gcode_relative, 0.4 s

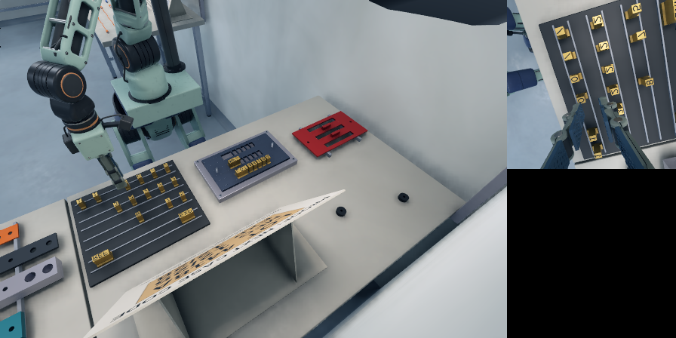R 360 -203 73, 0 0 -100, 100 -1 0, 28. Base. Camera 920 -140 618, -54 36 -76, 54 84 1

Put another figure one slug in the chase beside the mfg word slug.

G91 G1 X-15.4 Y-53.9 Z-8.3
